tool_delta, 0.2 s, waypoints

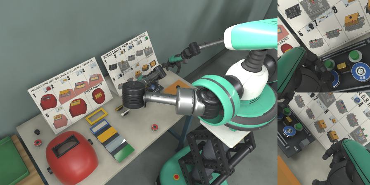R 221 879 1012, 0 100 0, -90 0 44, 32, tips 15 14 124, 15 79 125, 6 44 74, -10 40 66, -21 39 59. L 32 927 895, 0 100 -1, 85 -1 -53, 11, tips 16 -28 124, 16 -64 125, 6 -43 68, -10 -40 61, -21 -40 55. Base. Camera 1032, 0 73 68, 100 0 0

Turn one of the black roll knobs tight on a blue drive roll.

R500500500500500500501t500499500i500500500m500499499r500500500l501500499 L500497500500501556489t500485496i502514495m500500497r500499497l500500499 B500500500
